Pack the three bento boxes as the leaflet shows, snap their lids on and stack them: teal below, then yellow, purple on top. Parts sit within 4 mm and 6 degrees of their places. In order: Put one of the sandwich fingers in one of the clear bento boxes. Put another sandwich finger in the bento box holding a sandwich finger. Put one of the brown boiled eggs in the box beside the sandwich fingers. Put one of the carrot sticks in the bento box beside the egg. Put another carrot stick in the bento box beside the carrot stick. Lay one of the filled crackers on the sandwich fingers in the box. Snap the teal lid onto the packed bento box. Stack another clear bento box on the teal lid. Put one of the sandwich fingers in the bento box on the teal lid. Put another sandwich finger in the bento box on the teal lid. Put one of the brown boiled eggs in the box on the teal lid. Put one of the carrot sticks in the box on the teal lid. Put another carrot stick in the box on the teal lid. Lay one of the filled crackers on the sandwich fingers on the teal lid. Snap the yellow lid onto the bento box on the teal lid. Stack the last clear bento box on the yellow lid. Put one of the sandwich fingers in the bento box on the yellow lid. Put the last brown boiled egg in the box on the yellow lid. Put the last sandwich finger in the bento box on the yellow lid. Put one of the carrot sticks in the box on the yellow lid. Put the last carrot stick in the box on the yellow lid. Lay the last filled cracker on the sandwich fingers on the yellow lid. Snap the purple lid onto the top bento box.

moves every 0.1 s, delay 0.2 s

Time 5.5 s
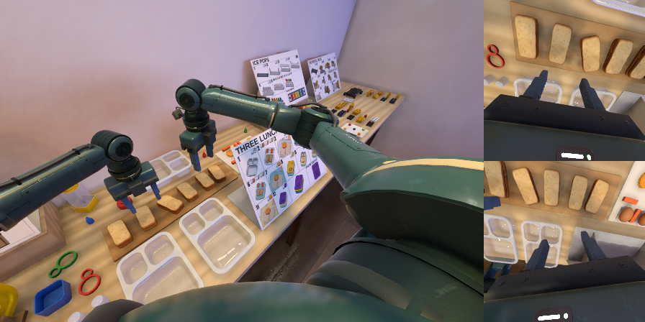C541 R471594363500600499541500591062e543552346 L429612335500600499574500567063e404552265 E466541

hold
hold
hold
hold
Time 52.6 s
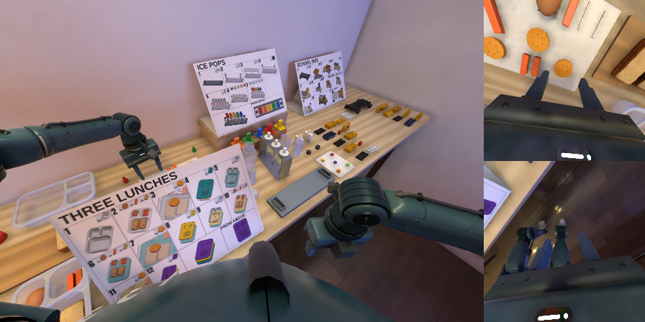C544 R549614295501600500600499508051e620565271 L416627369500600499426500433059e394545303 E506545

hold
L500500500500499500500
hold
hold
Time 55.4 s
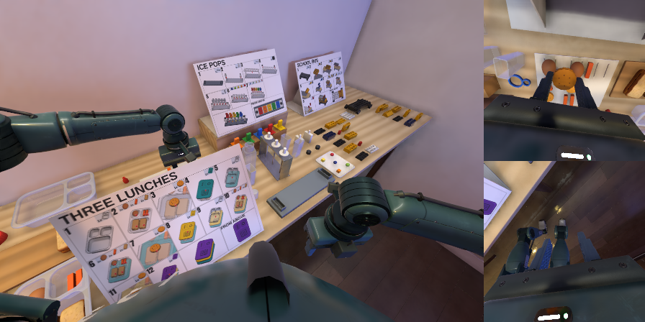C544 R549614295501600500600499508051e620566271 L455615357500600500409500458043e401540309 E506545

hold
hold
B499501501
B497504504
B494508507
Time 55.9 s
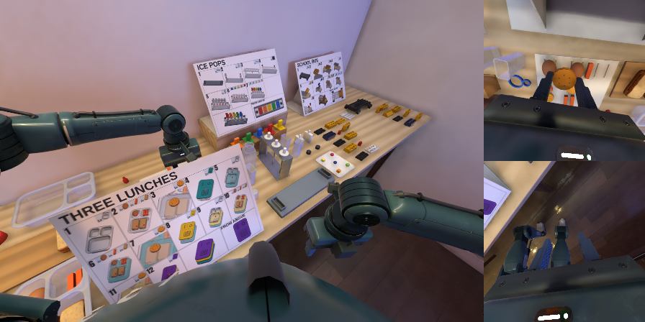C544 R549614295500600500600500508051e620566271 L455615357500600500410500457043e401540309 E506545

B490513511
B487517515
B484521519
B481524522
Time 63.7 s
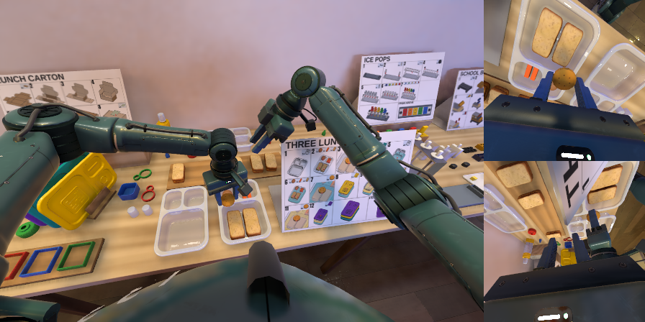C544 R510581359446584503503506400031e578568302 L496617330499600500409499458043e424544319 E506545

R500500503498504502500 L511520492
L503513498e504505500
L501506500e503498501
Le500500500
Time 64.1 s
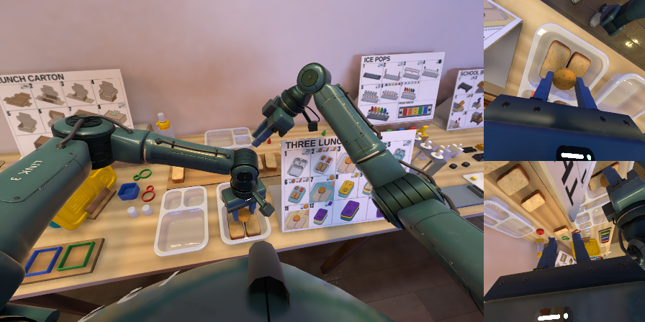C544 R511581361442582504493500400031e577569302 L503625325499600499409499458043e431549320 E506545

R500500500
hold
hold
hold
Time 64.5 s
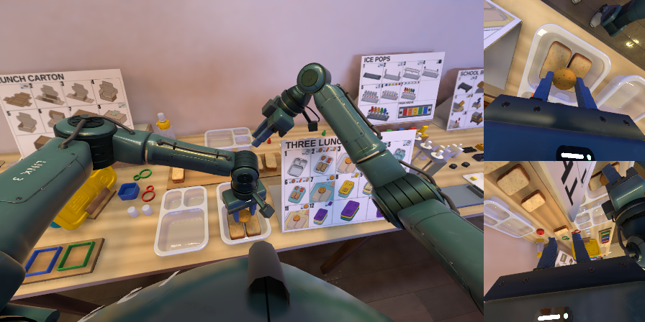C544 R511581361443582504494500400031e577569302 L503626325500600499409499458043e431549320 E506545

L500509499
L500517499501500500500
L500516499
L500511499
L500507500
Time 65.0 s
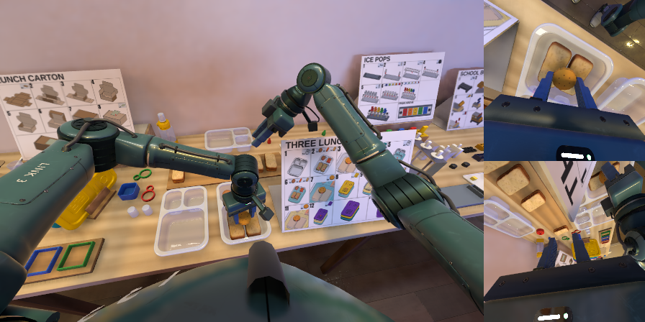C544 R511581361443582504494500400031e577569302 L503630325499600500409500458043e432552320 E506545

L500504500
hold
hold
L500500500
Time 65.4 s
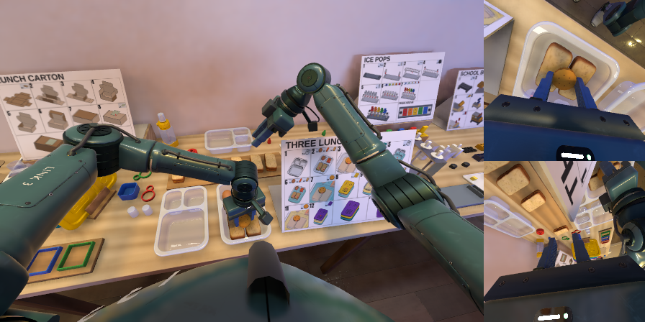C544 R511581361443582504494500400031e577569302 L503633324499600500409500458043e432553320 E506545

hold
L500500500500500500514
L500500500500500500510
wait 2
L500497500
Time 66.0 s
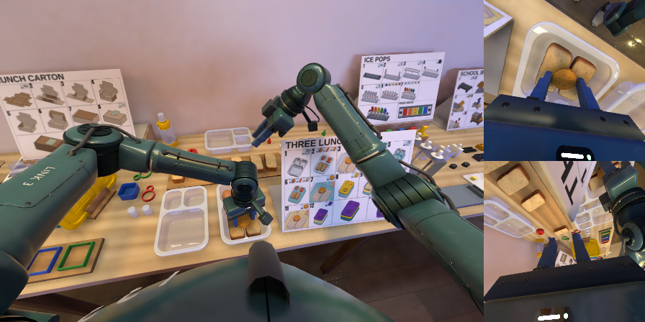C544 R511581361443582504494500400031e577569302 L503633324499600500409500458053e432553320 E506545

L500485500
L497471501500498500500
L479463504500489500500e476476499
L460461508500480500473
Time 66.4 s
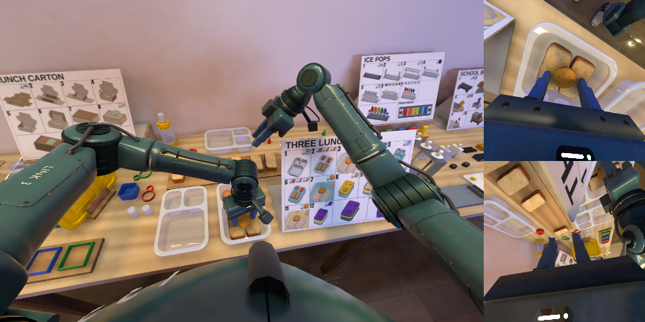C544 R511581361443582504494500400031e577569302 L503628324500600500409500458053e431550320 E506545

L446469509499473500500
L439478508499469500500
L435484509500467500500
L435486509500467500500
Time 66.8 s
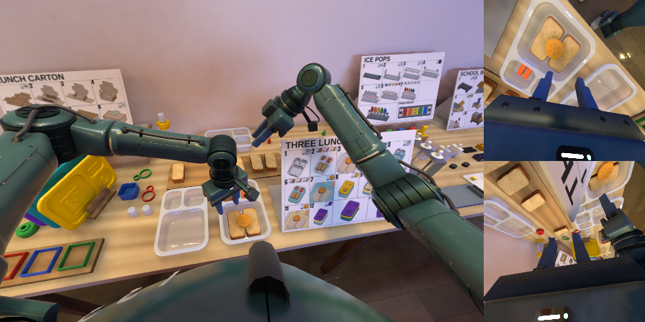C544 R511581361442582504494500400031e577569302 L484613328500600500428500430036e409541314 E506545

L435486509499466501500e453489463
L436485509499467501500e460489462
L437485510500467500500e464491460
L437486512500467500500
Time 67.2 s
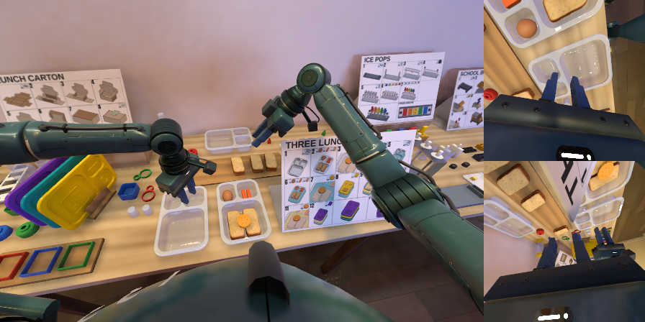C544 R511581361443582504494500400031e577569302 L456606332500600500472500404026e387537297 E506545

L435486512499467501500
L436485511500468501500
L436485511500467501500
L437486509500467500500
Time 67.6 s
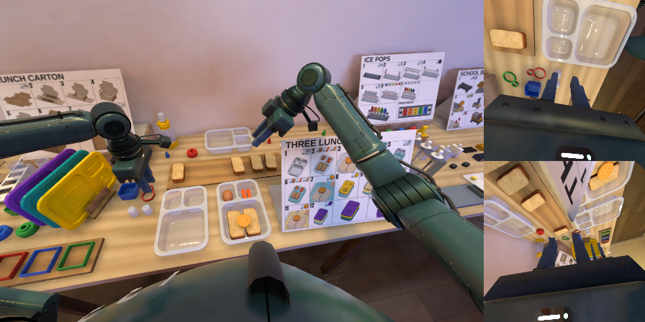C544 R511581361442582504494500400031e577569302 L427600337500600499522499402026e376535280 E506545

L436486509500467500500
L436486509500467501500
L437486509500468501500
L436485508500467501500
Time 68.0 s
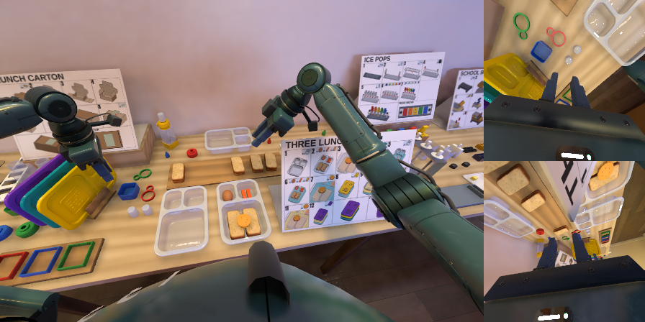C544 R511581361443582504494500400031e577569302 L399594341501600500566499425026e371535270 E506545

L438486508500468500500
Re500500500 L441488509500469500500e502495507
L454496508500476501500
L469503507500485502500
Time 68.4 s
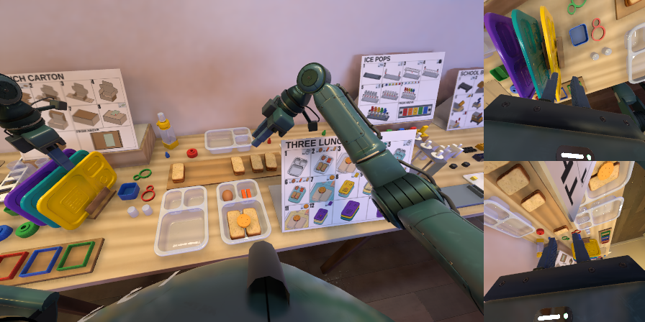C544 R511581361443582504494500400031e577569302 L371587344502600500594498467026e371534270 E506545

L483506504500492501500
L494503503
hold
L500500501500500501500
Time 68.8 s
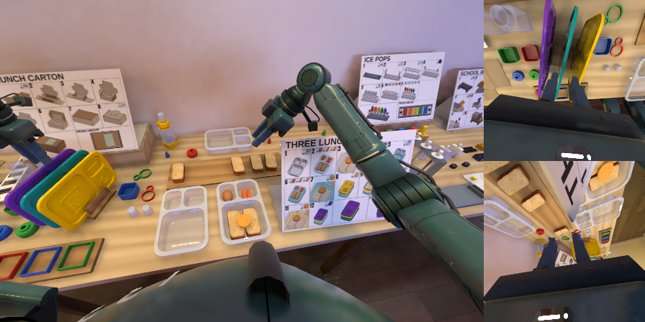C544 R511581361443582504494500400031e577569302 L359588346501600500599499487026e372534272 E506545

hold
L500500500
R498501499 L500501500
R488503495 L500510500
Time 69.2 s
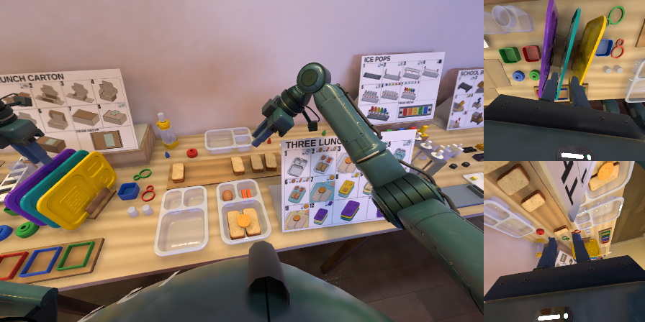C544 R511581361443582504494500400031e577569302 L359588346500600500599500487026e372534273 E506545

R475507491e492504500 L499520500500501501500
R462511487 L499526500
R454513484 L500528501
R452515483 L500524501
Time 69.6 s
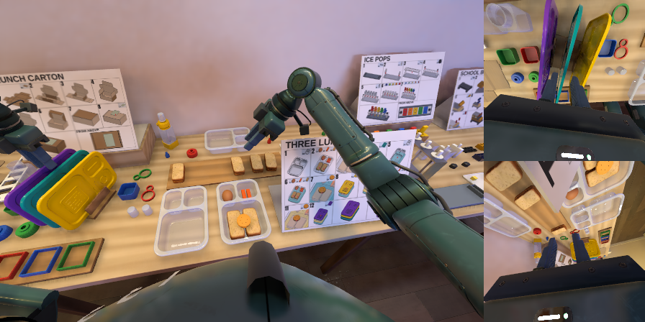C544 R501584358443582504494500400031e573570302 L359595346499600500599501486026e372535273 E506545

R455516483 L500518500
R468515487 L500511500
R480514491 L500506500501500500474
R491510496
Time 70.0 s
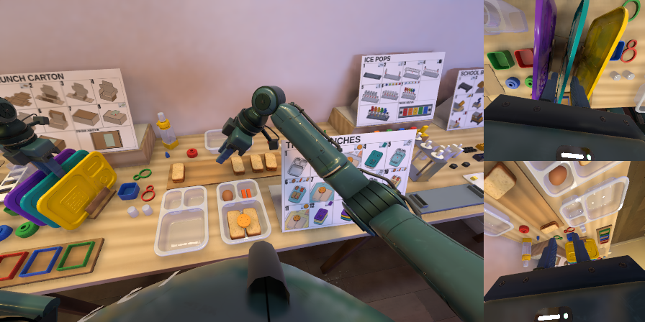C544 R482590351443582504494500400031e563575301 L359604347499600500599501486026e373537274 E506545

R497504498
R499501499
hold
R500500500
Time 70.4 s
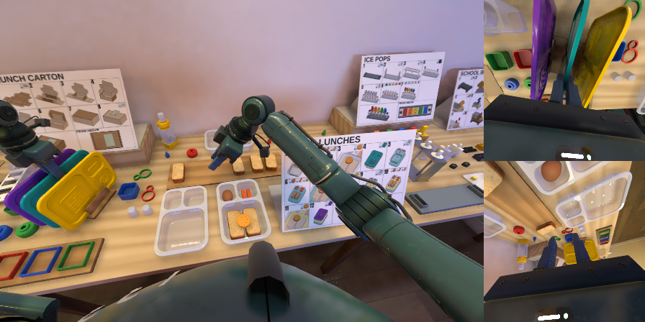C544 R479593350443582504494500400031e562576300 L359604347499600500599501486007e373537273 E506545

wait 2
L500497500
L500485499
L501469499
L501453499
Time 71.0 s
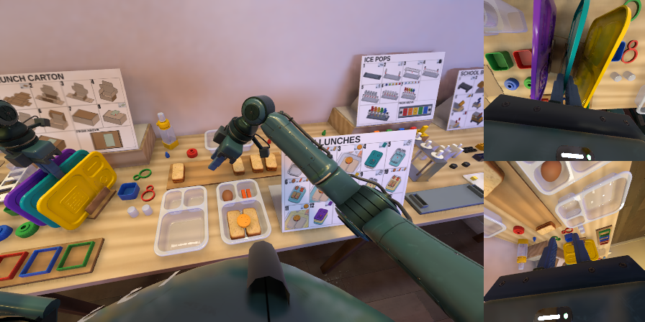C544 R479593350443582504494500400031e562576300 L359603346500600500599500486006e372536273 E506545

L500441500
L500437501e503486506
L502436501499500500500e505482509
L513440499499500497500e505484510
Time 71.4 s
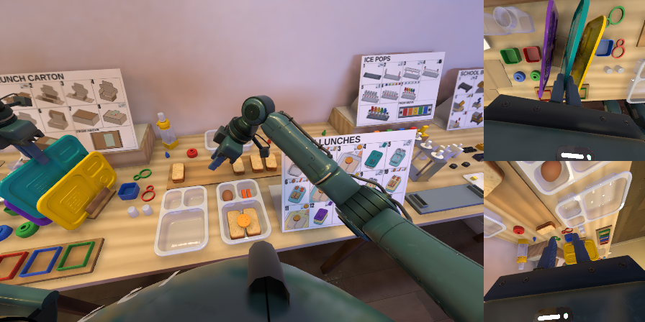C544 R479593350443582504494500400031e562576300 L359581346500600501599501487006e372532273 E506545

L527450498499499493500
L545477499499499487500
L559505500498499483500
L564521499498499481500
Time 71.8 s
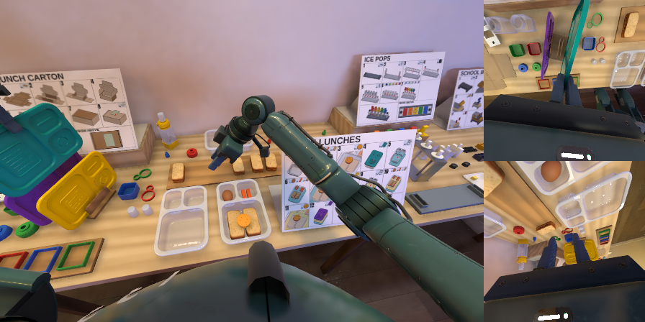C544 R479593350443582504494500400031e562576300 L368557346507600500599493487006e374527276 E506545

L565526499498499480500
L563527500498498481500
L564527500498498481500
L565527500498499481500e501506501
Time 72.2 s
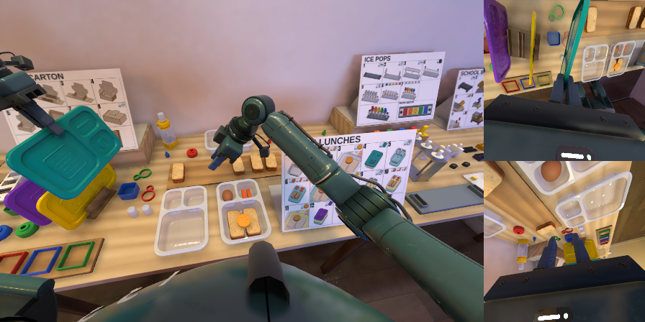C544 R479593350443582504494500400031e562576300 L395566346534594498594466489006e373532274 E506545

L565527499498499481500e501505503
L565528499498498480500
L562527500498498481500
L561526499498498481500
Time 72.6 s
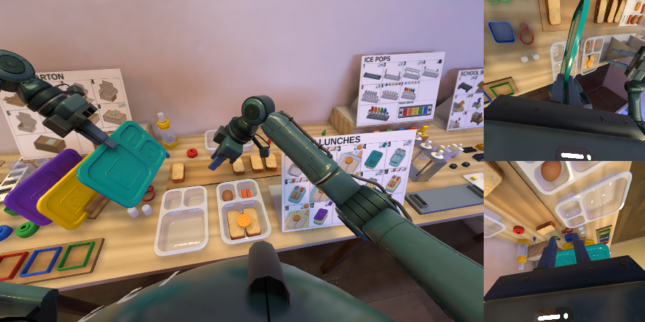C544 R479593350443582504494500400031e562576300 L423577346558581496581442492006e373535276 E506545

L558524498498499482500
L546519498499499486500
L533514499499499490500e506506511
L517508500499499494500e503503505
